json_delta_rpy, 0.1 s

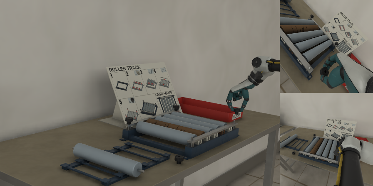R 414 -654 121, 0 0 -100, 100 5 0, 22, tips 16 27 124, 24 64 125, 8 65 125, -10 43 56, -22 42 51. Base. Camera 100 1214 532, 38 -90 -19, -92 -40 5

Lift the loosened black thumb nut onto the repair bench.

{"arm": {"position": {"x": 0.2, "y": -4.4, "z": -1.3}, "rotation": {"roll": 0.1, "pitch": 0.0, "yaw": -4.0}, "grip": 0.08}}
